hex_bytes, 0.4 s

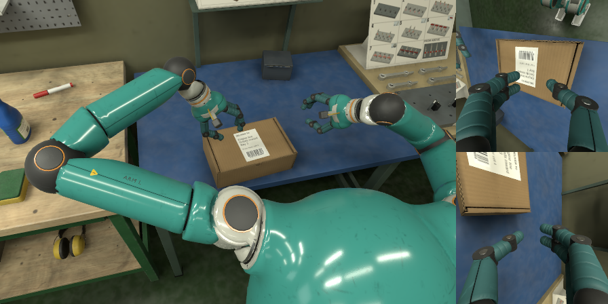R 255 582 618, -48 64 60, -18 -74 65, 26, tips 0 -22 146, 12 21 146, -12 21 147. L 18 583 548, 48 87 12, -82 50 -29, 43, tips 0 32 146, 12 -27 147, -12 -27 147. Base. Camera 1608, 2 78 63, 100 -3 0

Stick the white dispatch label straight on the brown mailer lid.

800800800800800800CB08008008008008008008008008007FCB6D50E800800800AED800800800800800800800800800800800800
